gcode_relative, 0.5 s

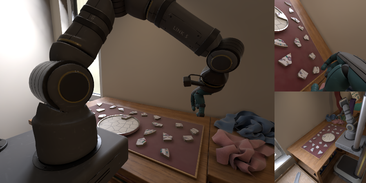R 358 -254 928, 0 0 -100, 93 38 0, 23, tips 13 14 91, 14 63 91, 5 37 63. Base. Camera -102 -285 1096, 84 49 -22, 50 -86 1

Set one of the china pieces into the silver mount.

G91 G1 X43.3 Y13.3 Z-91.9 A-0.2 B0.3 C11.0 S20.8
M100 (thumb) 0.4 -2.7 0.6
M100 (index) -0.7 3.9 1.3
